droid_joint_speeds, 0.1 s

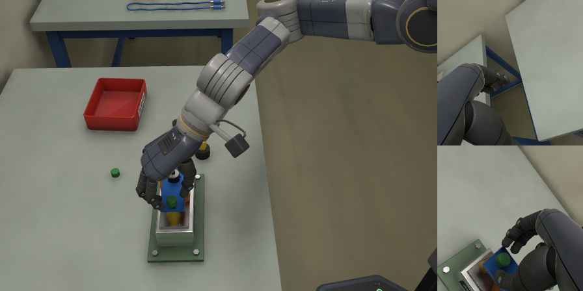R joints 44 70 -85 99 47 -68 40, 542 -129 144, 0 0 -100, 97 26 0, 31, tips 15 24 124, 24 70 125, 6 70 125, -10 41 63, -22 40 56. L joints 69 61 -48 123 59 -107 26, 413 302 276, 0 0 -100, -100 0 0, 96, tips 15 12 123, 21 -106 124, 4 -106 125, -13 -107 122, -28 -104 102. Torso joints 611. Base. Camera 540 358 760, -12 -69 -71, -98 18 -1

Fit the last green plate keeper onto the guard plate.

[0.01, 0.26, 0.15, -0.01, 0.29, -0.11, -0.03, 0.67, 0.000, 0.000, 0.000, 0.000, 0.000, 0.000, 0.000, 0.000, 0.000, 0.001, 0.000, 0.013, 0.000, 0.000, 0.000, 0.01, -0.03, -0.02, 0.01, -0.02, 0.01, -0.01, 0.00, 0.000, 0.000, 0.000, 0.000, 0.000, 0.000, 0.000, 0.000, 0.000, 0.000, 0.000, 0.000, 0.000, 0.000, 0.000, 0.008, 0.000, 0.000, 0.00]
